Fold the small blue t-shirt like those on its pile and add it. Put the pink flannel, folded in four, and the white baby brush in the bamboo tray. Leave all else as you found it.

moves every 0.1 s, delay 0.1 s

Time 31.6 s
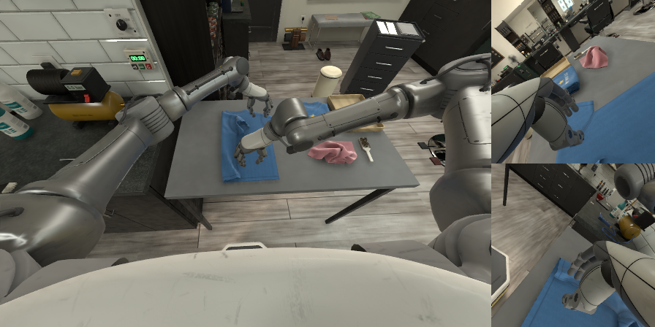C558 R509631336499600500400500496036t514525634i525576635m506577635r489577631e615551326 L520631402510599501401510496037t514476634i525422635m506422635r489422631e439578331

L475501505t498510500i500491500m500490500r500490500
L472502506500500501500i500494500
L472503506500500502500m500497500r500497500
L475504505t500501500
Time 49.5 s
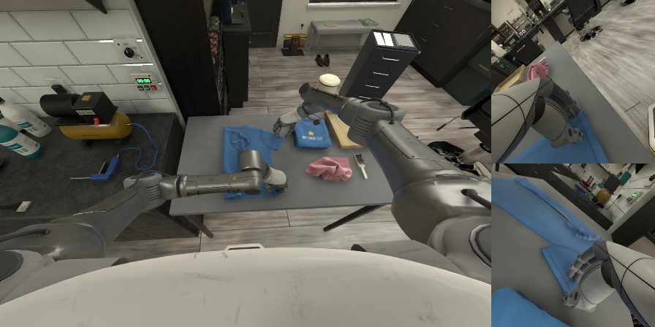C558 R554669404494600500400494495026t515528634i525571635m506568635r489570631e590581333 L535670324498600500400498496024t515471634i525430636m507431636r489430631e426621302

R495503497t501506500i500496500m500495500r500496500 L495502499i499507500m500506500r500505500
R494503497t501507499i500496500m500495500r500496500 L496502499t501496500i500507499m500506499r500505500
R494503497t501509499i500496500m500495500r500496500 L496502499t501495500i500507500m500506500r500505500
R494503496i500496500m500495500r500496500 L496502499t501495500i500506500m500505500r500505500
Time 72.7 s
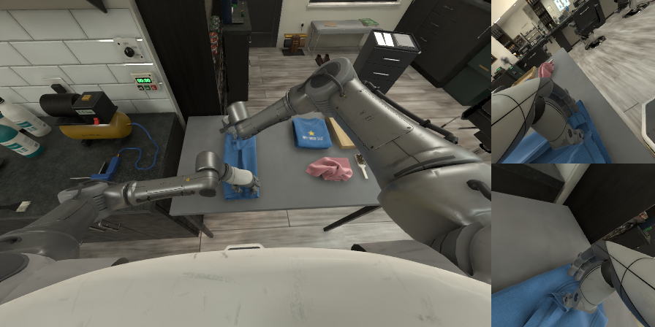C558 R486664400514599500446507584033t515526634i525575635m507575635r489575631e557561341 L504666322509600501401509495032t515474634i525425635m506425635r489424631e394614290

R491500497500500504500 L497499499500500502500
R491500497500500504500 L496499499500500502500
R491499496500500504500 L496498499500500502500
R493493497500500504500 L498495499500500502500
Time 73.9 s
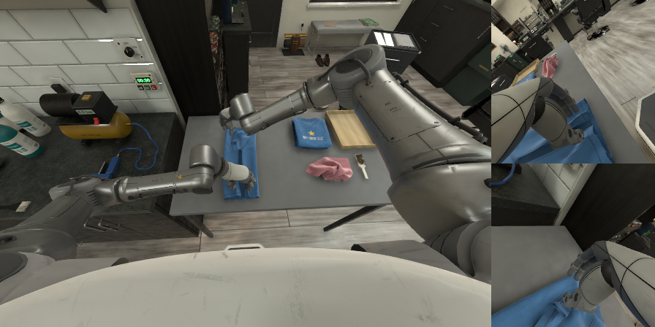C558 R483649395500600500444500583033t515526634i525575635m507575635r489575631e569555342 L500657321501600500401501487032t515474634i525425635m506425635r489424631e392610292

R534483478499498500500e536482495 L495491499500493500500
R535485477499497500500e536483494 L495491498500493500500
R535488477499497500500e535486492 L495491498501493500500e498501497
R533493477499498500500e533491490 L494492498500493500500e498505493
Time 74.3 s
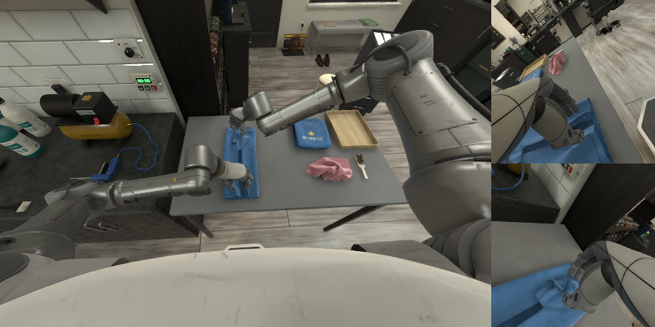C558 R498642385500600501441499581033t515526634i525575635m507575635r489575631e585548340 L497653321500600500403500476032t515474634i525425635m506425635r489424631e390611289

R531496477499498499500 L494492498500494500500
R528499477499497499500 L494493497500494501500
R527500477499497500500 L494493498500493501500
R526501476499498500500 L494494498500493500500
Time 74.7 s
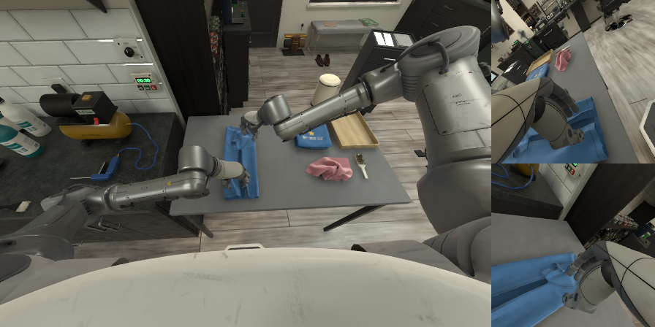C558 R509640377500600501438499579033t515526634i525575635m507575635r489575631e599545335 L494650321500600500405500468032t515474634i525425635m506425635r489424631e388613286

R526500475499498500500 L494495498500493500500
R526500474500498500500 L494495497500494500500
R526500474500498500500e526497485 L494495497501494500500
R525500474499497499500e523494486 L493496497501493500500
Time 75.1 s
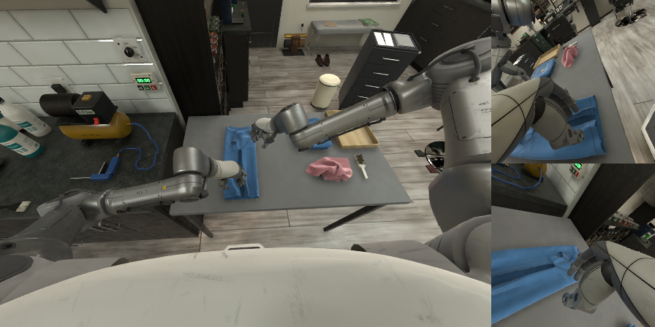C558 R521640366499600501436499577033t515526634i525575635m507575635r489575631e611546329 L491647320501600500409500458032t515474634i525425635m506425635r489424631e387614283

R524499473499497499500e524496484 L492497497500493501500
R523500474e523500483 L493498498500494501500
R521500477499499500500e520499484 L494499498500495500500
R516500482499498500500e515497488 L495499498500496500500
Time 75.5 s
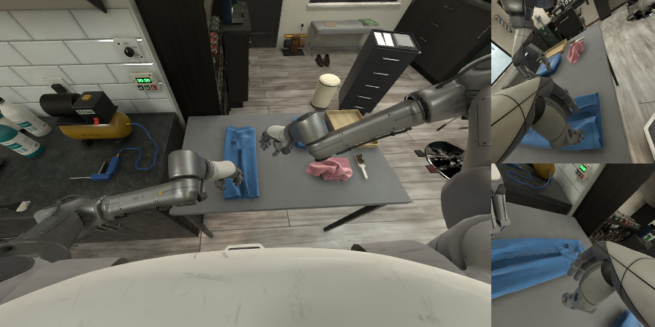C558 R530640357500600501434500575033t515526634i525575635m507575635r489575631e622545322 L489646320500600500413500450032t515474634i525425635m506425635r489424631e386615279

R511500487 L496499498500497500500
R505500492
hold
R500499499
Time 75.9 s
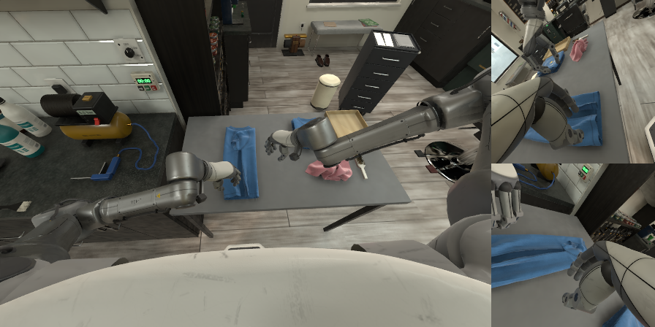C558 R535641351500600500432500574033t515526634i525575635m507575635r489575631e627546318 L487647320500600500416500446032t515474634i525425635m506425635r489424631e385616277

hold
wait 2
R499499499
R498499499 L499499499
hold
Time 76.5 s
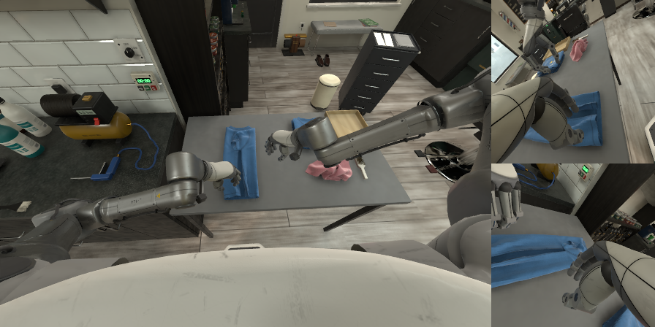C558 R535641351500600500432500574033t515526634i525575635m507575635r489575631e627545318 L487647319500600500416500446032t515474634i525425635m506425635r489424631e385616277

hold
hold
R497500494501501500500t499496500i500504500m500504500r500505500 L500500498500498500500t499504500i500496500m500496500r500496500
R493501488501502500500t499493500i500508500m500508500r500508500 L499500499501495500500t499508500i500493500m500492500r500492500
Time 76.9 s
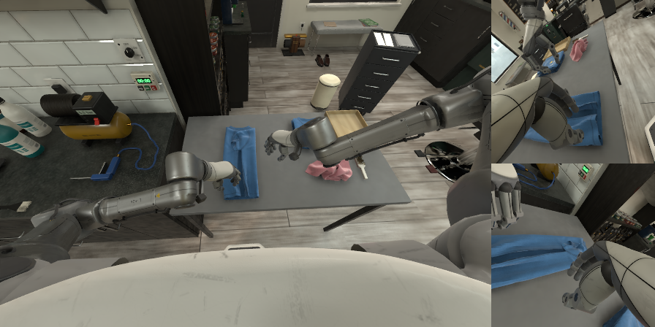C558 R534641351500600500432500574033t515526634i525575635m507575635r489575631e627545318 L487647319500600500416500447032t515474634i525425635m506425635r489424631e385616277

R489503481501503501500t499492500i500508500m500508500r500508500 L499500499501493499500t499508500i500492500m500492500r500492500
R486504477501504501500 L499501499501492499500
R483507474501505501500 L499503499501491499500
R482510473501505501500r500501500e487525509 L499505499501490499500t500501500
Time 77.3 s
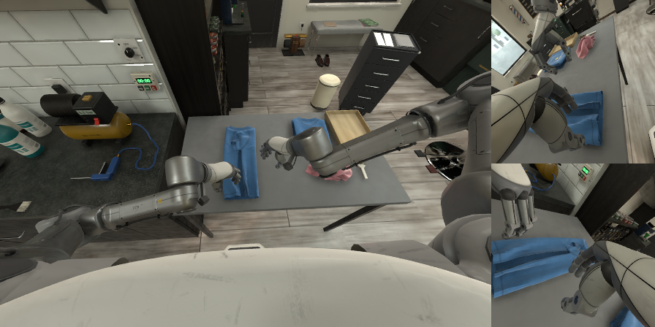C558 R529642343499600501436499577050t513518634i525584635m507584635r489584631e626551319 L487647320501600501422502438049t513482634i525416635m506416635r489416631e387619274

R483512474502505501500 L499506499501489499500
R484513475502505501500 L500507499502489500500
R485515477501506501500 L500509498502489500500
R486516479501506501500 L500510499502489499500
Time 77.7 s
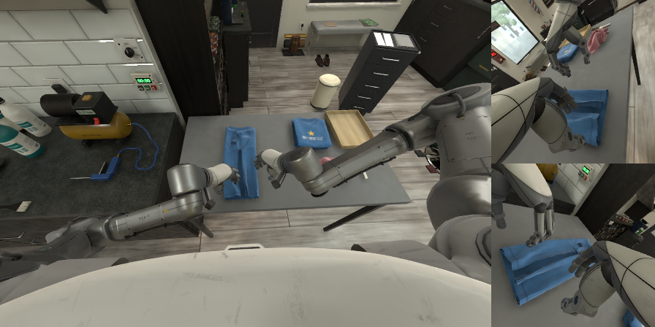C558 R523647334498600503442496581050t513518634i525584635m507584635r489584631e621563321 L487649320502600502431503428050t513482634i525416635m506416635r489416631e390625267

R486517481502505501500 L500512499501489499500
R486518483502505501500e482532502 L499512499501489499500
R487520485501504501500e482529501 L499514498502489499500
R489521486501503500500e485527499 L500515499502490499500
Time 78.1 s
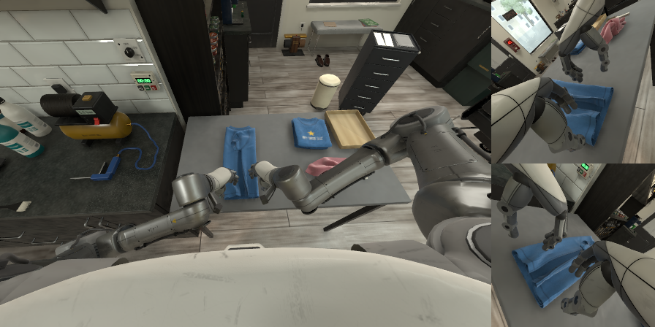C558 R517655326496600506449493586050t513518634i525584635m507584635r489585631e614578322 L486655320503600505445506416050t513482634i525416635m506416635r489416631e395631260

R491522488e487525497 L501519498502491499500
R493522491501500500500e490521496 L500522498502492500500
R494518493501500501500e493516496 L500520499501494500500
R496513496 L500516499501496500500
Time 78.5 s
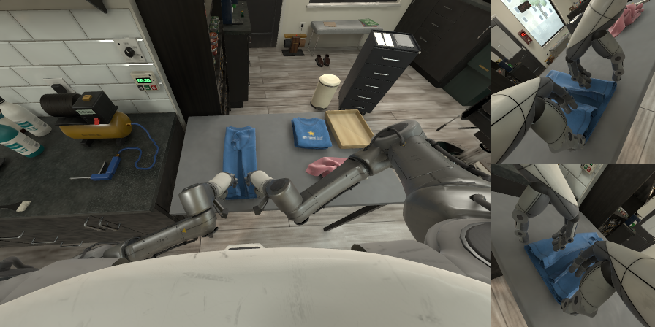C558 R513663322496600507451493587050t513518634i525584635m507584635r489585631e608588321 L487662320504600507456508411050t513482634i525416635m506416635r489416631e399635251

R498507498 L500509499
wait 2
R500499499
hold
R500501499 L500501499
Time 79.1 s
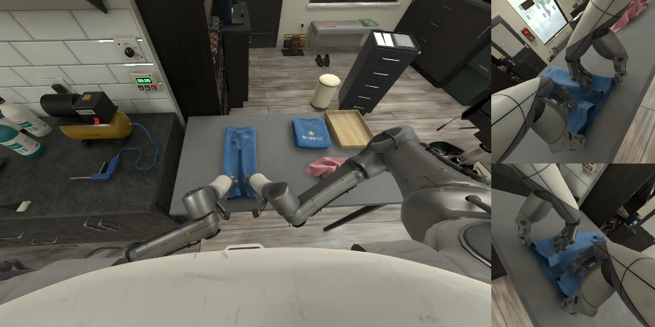C558 R512667321496600507451492587050t513518634i525584635m507584635r489585631e607591320 L487667320503600508459509409050t513482634i525416635m506416635r489416631e401637248

R500503499 L500503499
R499503499 L500504499
R499503499 L501504499
R499503499 L501504499
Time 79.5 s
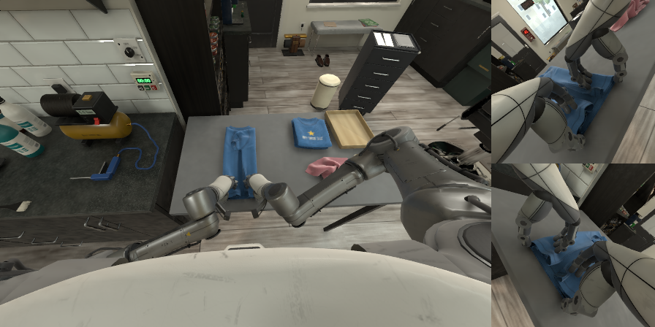C558 R512668321496600507451492587050t513518634i525584635m507584635r489585631e607592320 L487668320503600508459509409050t513482634i525416635m506416635r489416631e401637247

R500503498 L500503499
L500502499
hold
hold
R500501500t500501500i500499500m500499500r500499500 L500502500t500499500r500501500
